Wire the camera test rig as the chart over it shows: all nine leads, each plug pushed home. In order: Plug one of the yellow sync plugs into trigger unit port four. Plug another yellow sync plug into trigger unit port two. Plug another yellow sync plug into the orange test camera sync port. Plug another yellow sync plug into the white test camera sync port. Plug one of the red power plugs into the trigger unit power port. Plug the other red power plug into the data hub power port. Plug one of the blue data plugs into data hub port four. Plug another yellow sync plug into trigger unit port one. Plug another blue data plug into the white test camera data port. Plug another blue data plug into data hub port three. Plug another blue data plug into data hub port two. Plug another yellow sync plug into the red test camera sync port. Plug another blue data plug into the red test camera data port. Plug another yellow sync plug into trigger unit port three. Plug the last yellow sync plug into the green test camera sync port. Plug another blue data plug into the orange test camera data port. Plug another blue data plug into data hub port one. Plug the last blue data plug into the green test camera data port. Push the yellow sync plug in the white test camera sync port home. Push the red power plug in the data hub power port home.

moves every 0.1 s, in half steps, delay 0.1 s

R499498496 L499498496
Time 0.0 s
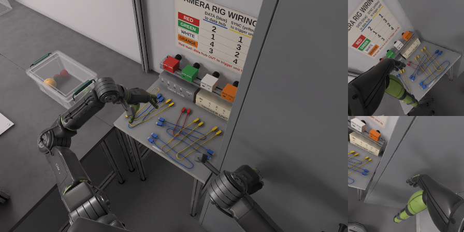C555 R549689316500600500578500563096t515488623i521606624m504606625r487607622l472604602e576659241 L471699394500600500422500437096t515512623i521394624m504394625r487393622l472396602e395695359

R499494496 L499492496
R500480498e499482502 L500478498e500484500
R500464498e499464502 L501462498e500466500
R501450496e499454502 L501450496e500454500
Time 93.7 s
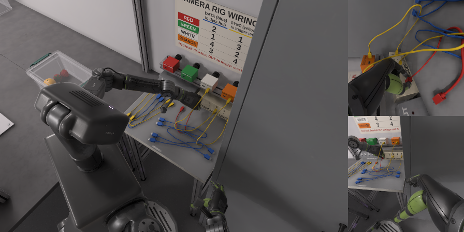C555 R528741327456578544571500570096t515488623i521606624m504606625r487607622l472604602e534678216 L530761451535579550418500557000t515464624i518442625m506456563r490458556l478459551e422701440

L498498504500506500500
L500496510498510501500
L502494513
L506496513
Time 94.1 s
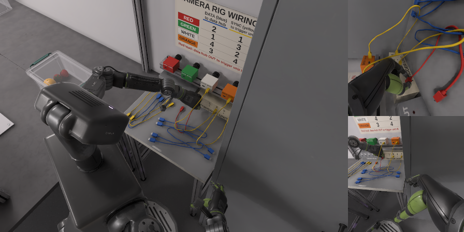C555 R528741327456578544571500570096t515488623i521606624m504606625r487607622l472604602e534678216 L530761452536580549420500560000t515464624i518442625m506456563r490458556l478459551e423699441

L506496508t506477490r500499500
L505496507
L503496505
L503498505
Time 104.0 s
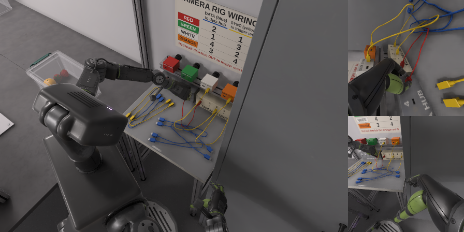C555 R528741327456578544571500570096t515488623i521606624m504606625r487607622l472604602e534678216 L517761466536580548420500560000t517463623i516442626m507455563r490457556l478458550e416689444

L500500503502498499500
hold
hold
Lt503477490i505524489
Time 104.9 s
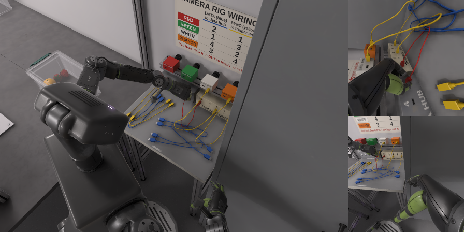C555 R528741327456578544571500570096t515488623i521606624m504606625r487607622l472604602e534678216 L518761466536579549419500559004t516466624i516439626m507455563r490457556l478458550e416688444

Li499497500m500501507r500502506l500501503
Lt499502501m499500506r500501504l501502506
L497496495m499500504l501501503
L493492490i500501500m500500502r500500502l500500502
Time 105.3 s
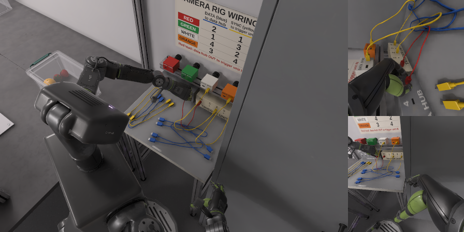C555 R528741327456578544571500570096t515488623i521606624m504606625r487607622l472604602e534678216 L517761466536579549419500559010t515471624i515435626m506456569r490459561l478460555e416689444

L487484482m500500502l500500502
L479474473500494500500m500500502r500500502
L474468467500490500500m500500502r500500502
L472462461498486501500m500500502r500500502l501500502
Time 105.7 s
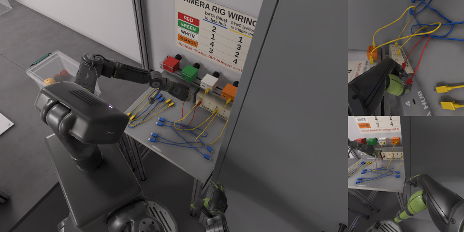C555 R528741327456578544571501570096t515488623i521606624m504606625r487607622l472604602e534678216 L514758462534579550417500556010t515470625i515435626m506457571r490459563l478461558e413685445

L472458461498478501500m500500502r500500502
L473456465500470500500t500502500i500499500m500500502
L472458466502462499500r500501501
L470464465502456499500
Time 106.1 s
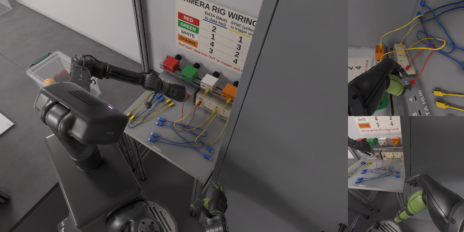C555 R528741327456578544571500570096t515488623i521606624m504606625r487607622l472604602e534678216 L509750455526580554410500544010t515471625i515435626m507457573r490459565l479461559e404685443

L473478468500448500500
L476490473500442500500
L477496474502438499500
L478498476500438500500
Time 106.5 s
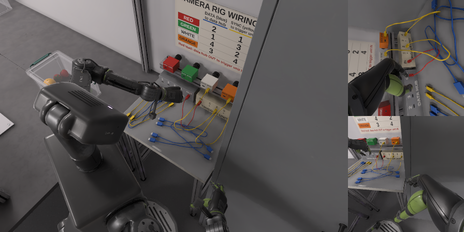C555 R528741327456578544571500570096t515488623i521606624m504606625r487607622l472604602e534678216 L501745448501579561400500502012t515472625i515434626m507457574r490460566l479461559e404689442

L478500479500438500500
L478500479501436502500
L477502477500436503500
L478502479500440503500
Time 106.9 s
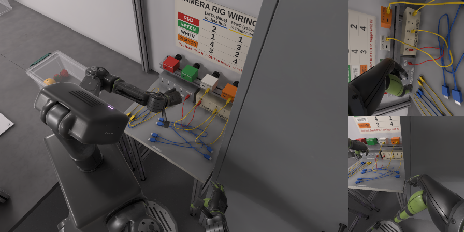C555 R528741327456578544571500570096t515488623i521606624m504606625r487607622l472604602e534678216 L496745443474580554410501456012t515472625i515434626m507457574r490460566l479461559e416700440

L482502485500456503500
L488502489500474503500
L490502492501482502500
L493500493501482502500
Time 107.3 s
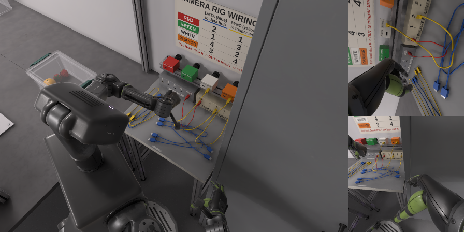C555 R529741327456578544571500570096t515488623i521606624m504606625r487607622l472604602e534678216 L492745440459580544427500432012t515472625i515434626m507457574r490460566l479461559e425707437

L494500495500482503500e525492504
L498500490498486501500e539448524
L491504491500482500500e546414534
L482520495500472500500e548426523
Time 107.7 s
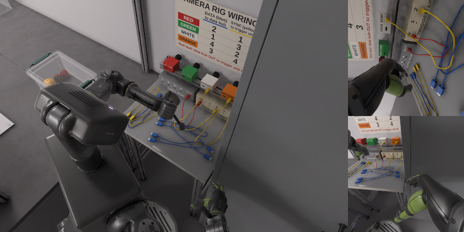C555 R528741327456578544571500570096t515488623i521606624m504606625r487607622l472604602e534678216 L491746438453579539436500423012t515472625i515434626m507457574r490460566l479461559e431703439

L478540493500468500500e545456508
L480558489500474500500e535492495
L486564490500482500500e521520488
L487554492498488501500e511526488
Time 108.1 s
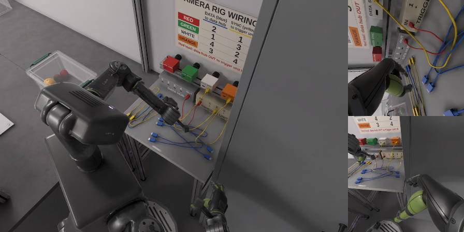C555 R529741327456578544571500570096t515488623i521606624m504606625r487607622l472604602e534678216 L487756436446579529453501412012t515472625i515434626m507457574r490460566l479461559e440693441

L491536494498492501500
hold
L499502498
hold
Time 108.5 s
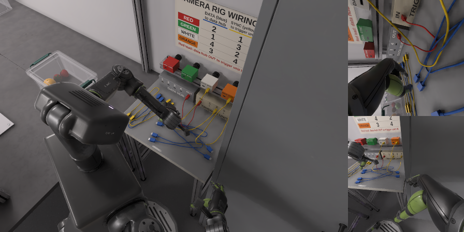C555 R528741327456578544571500570096t515488623i521606624m504606625r487607622l472604602e534678216 L485763435444579526457500410012t515472625i515434626m507457574r490460566l479461559e441697439

hold
L500504503502496499500
L501512504502490499500
L502520506500486500500
L502526506499484498500
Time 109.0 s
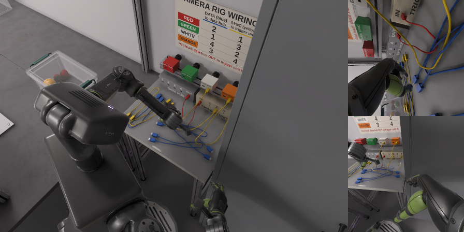C555 R528741327456578544571500570096t515488623i521606624m504606625r487607622l472604602e534678216 L486764436444579525461500408012t515472625i515434626m507457574r490460566l479461559e442698439

L502528503499490498500
L500524503500496500500
L496520501
L493520500t505501500
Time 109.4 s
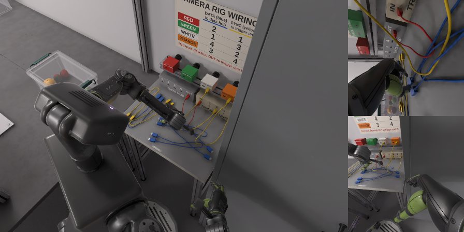C555 R529741327456578544571500570096t515488623i521606624m504606625r487607622l472604602e534678216 L487769436442579519468500405011t511472624i515434626m507457574r490460566l479461559e444701437

Lt507505501
L496504498t503501501i501506500
Lt501501500
L495502496i501506500
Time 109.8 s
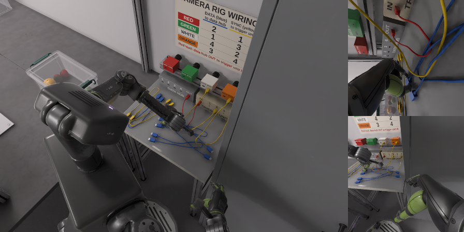C555 R528741327456578544571500570096t515488623i521606624m504606625r487607622l472604602e534678216 L487771436442579520468501405011t515472624i515435626m507457574r490460566l479461559e444702436

L495496496i501508499
L494482499i501509499
L499454506500506500500i501507499
L504430509500514500500e489458522
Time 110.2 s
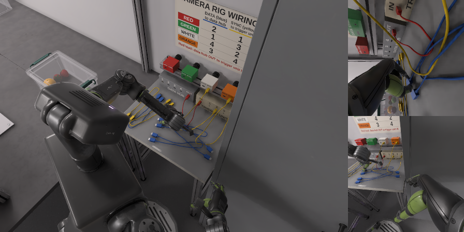C555 R529741327455578544571500570096t515488623i521606624m504606625r487607622l472604602e534678216 L486769436442579520467500405008t515473624i516443626m507457574r490460566l479461559e444702437

L505418514500524500500t500490498i501508497m500500499r500500499l500500499
L507422517500532500500t502480494i503516493m500500497r500500497l500500497
L510448522500544500500t502473491i504522489
L512476524500552500500m500500497r500500497l501499497
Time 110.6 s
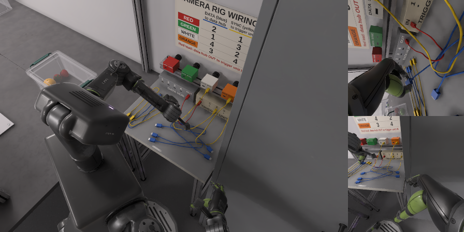C555 R528741327456578544571500570096t515488623i521606624m504606625r487607622l472604602e534678216 L488752440448579532449500414006t515471624i516445625m507457572r490460564l478461558e439692442

L511494526500556500500i504523489m500500497r500500497l501499498
L509504528500560500500t504475492m500500497l501499498e442468514
L509506530500560500500m500500497r500499497l500500498
L509506530499560498500
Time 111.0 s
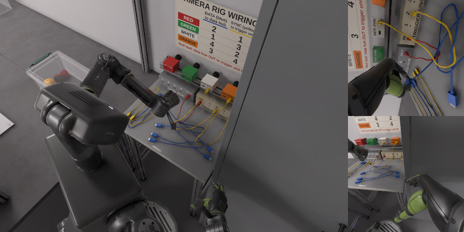C555 R528741327456578544571500570096t515488623i521606624m504606625r487607622l472604602e534678216 L492752447465579551417500444005t513471624i517445625m507457568r490460561l479460555e429685445

L508508529499562498500t505475491m500500497r500499497l500500498
L508508529499562498500
L507508531499560498500t505475491m500500497r500499498l500499498
L509508533499560498500
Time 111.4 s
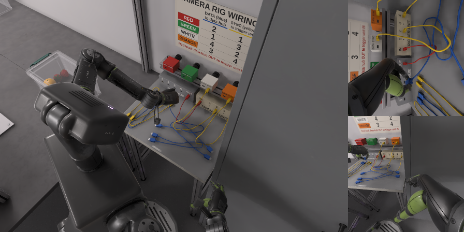C555 R528741327456578544571500570096t515488623i521606624m504606625r487607622l472604602e534678216 L495753453488579560402499481005t514470624i516445625m507457566r490459558l478460553e413680446

L509510533499562498500
L507512534499560498500t505475491m500499499r500499499l500499499
L508512536499556498500
L512512535499548498500
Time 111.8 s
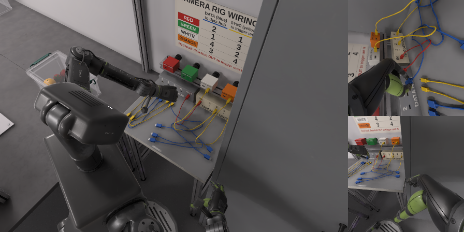C555 R528741327456578544571500570096t515488623i521606624m504606625r487607622l472604602e534678216 L498757461519579558405499531005t515471624i516445625m507456564r490458556l478458551e403676444

L517514535499536498500
L519516531500526500500
L514514524500518500500
L509508516500510500500
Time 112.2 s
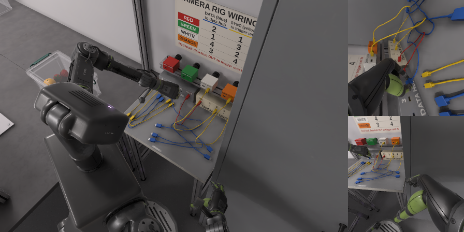C555 R528741327456578544571500570096t515488623i521606624m504606625r487607622l472604602e534678216 L503760468533579551416500555005t516471624i516445625m507456563r490457556l478458551e410672446

L503502508
hold
hold
hold
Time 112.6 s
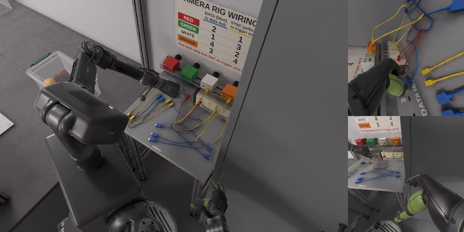C555 R528741327456578544571500570096t515488623i521606624m504606625r487607622l472604602e534678216 L503761470535579550418500557005t516471624i516445625m507456563r490457556l478458551e414672447

hold
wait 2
L508500497501500502500
L515502497503500505500
L513500501
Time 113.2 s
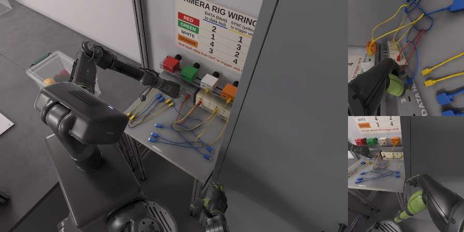C555 R528741327456578544571500570096t515488623i521606624m504606625r487607622l472604602e534678216 L504761470534579551418499557005t516471624i516445625m507456563r490457556l478458551e415672447

L508498504
L503496505
L502496503
L502496506
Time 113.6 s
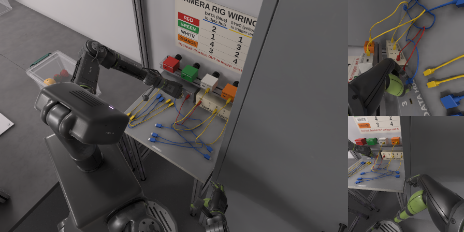C555 R529741327456578544571500570096t515488623i521606624m504606625r487607622l472604602e534678216 L506762470533579552418497557005t516471624i516445625m507456563r490457556l478458551e418671447

L504498509502502499500
hold
hold
L501496504500500500500
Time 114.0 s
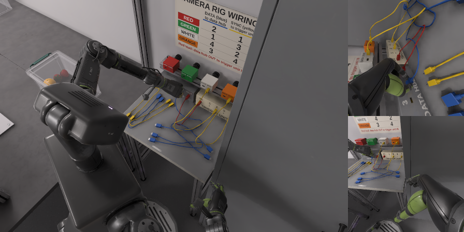C555 R528741327456578544571500570096t515488623i521606624m504606625r487607622l472604602e534678216 L507762471534579551418497557005t518471624i516445625m507456563r490457556l478458551e419671447

hold
hold
hold
L502494503497504502500t501472489i505525488m500499499
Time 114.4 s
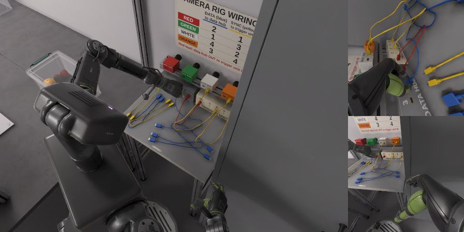C555 R528741327456578544571500570096t515488623i521606624m504606625r487607622l472604602e534678216 L507762471533579551418497557005t518471624i516445625m507456563r490457556l478458551e419671447

L499490506493508505500t501469487i505528486e521480502
L499490513495510503500i506528485
L500494517498508501500i506529484
L502496520500508500500i506530484
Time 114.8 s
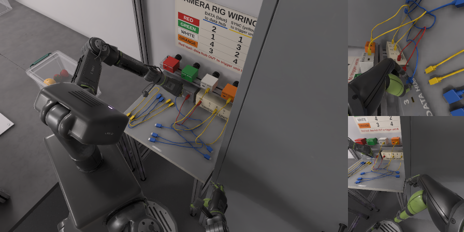C555 R528741327456578544571500570096t515488623i521606624m504606625r487607622l472604602e534678216 L507761472534582546421498562005t518469624i516444625m507455562r490457556l478458551e422668447

L503496525503508500500t500471488
L504498527503506500500e508510501
L504500527
L503500525502500499500
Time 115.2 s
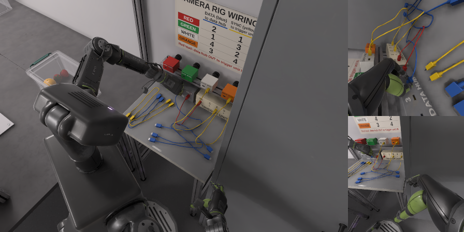C555 R528741327456578544571500570096t515488623i521606624m504606625r487607622l472604602e534678216 L507760474537582544426498567005t519469624i516444625m507455562r490457556l478458551e424668447

hold
hold
L504500519504496499500
L503500508504488499500
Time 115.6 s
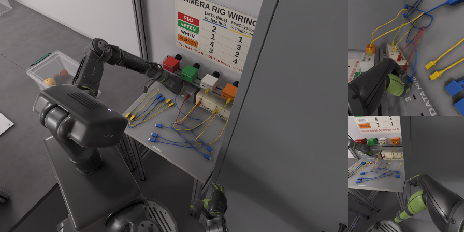C555 R528741326456578545571500570096t515488623i521606624m504606625r487607622l472604602e534679216 L507760474537583543426498568004t519468623i516444625m507455562r490457556l478458551e425669447

L501502494503482500500
L501502494502488499500
L500500497t501470488
hold
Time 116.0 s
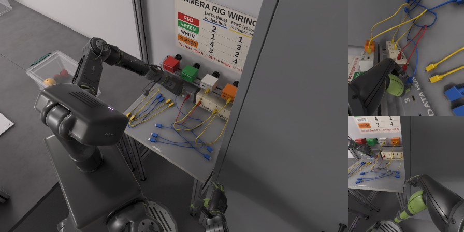C555 R528741327456578544571500570096t515488623i521606624m504606625r487607622l472604602e534679216 L507761473533582547421497561005t517469624i516444625m507455562r490457556l478458551e423668447

hold
Lt501484495i503516494
Lt500499500i500499500
Lt500502500i500498500
Lt500503500i499496500
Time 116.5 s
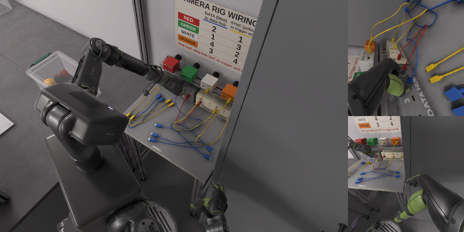C555 R528741327456578544571500570096t515488623i521606624m504606625r487607622l472604602e534679216 L507761473533582547421497561007t518471624i516443626m507455562r490457556l478458551e422668447

Lt499505500i499491500m500500502r500501502l500501501
Lt498505500i499491500m500503504r500503503l501502504
Lt498503500i499494500m500502507r500502506l500501503
Lt498498500m500503506r500501504l501502505
